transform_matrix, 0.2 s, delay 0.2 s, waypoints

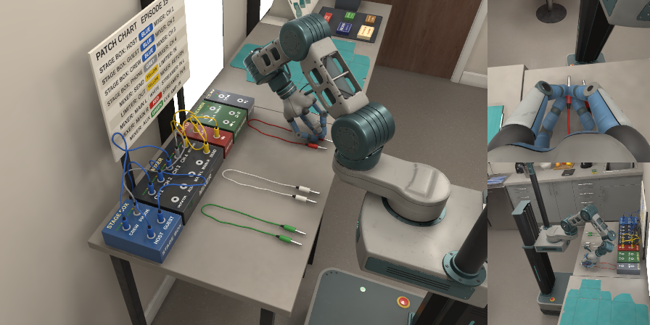R 353 -247 882, -70 7 -71, 57 65 -50, 10, tips 0 -10 157, 9 0 157, 0 19 156, -19 0 156. Base. Camera 215 845 1758, 24 -69 -68, -94 -35 2
matrix: -0.422 0.573 -0.703 0.353 0.758 0.648 0.073 -0.247 0.497 -0.502 -0.708 0.882; gripper: 0.010; thumb: 0.000 -0.010 0.157; index: 0.009 0.000 0.157; middle: 0.000 0.019 0.156; ring: -0.019 0.000 0.156
base: 0.000 0.000 0.000

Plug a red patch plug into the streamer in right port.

matrix: -0.431 0.573 -0.697 0.358 0.755 0.652 0.069 -0.246 0.494 -0.497 -0.713 0.907; gripper: 0.000; thumb: 0.000 -0.003 0.153; index: -0.003 0.000 0.150; middle: 0.000 0.009 0.152; ring: -0.009 0.000 0.152
